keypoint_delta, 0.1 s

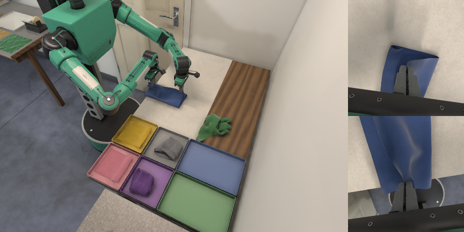R -137 939 1001, 0 100 0, -42 0 -91, 2. L 46 925 929, 0 100 0, -42 0 -91, 2. Base. Camera 1013, 0 79 61, 100 0 0

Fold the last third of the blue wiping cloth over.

R502503505498500495502500503 L501504502502500503498500495 B500500500
